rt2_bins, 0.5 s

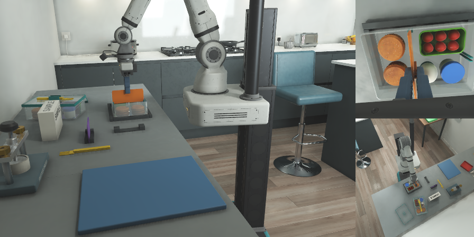R 415 14 99, 0 -1 -100, 18 -98 1, 7. Base. Camera 291 1267 383, -7 -95 -32, -100 7 -2

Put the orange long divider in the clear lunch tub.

0 128 128 125 128 128 128 244 128 128 128
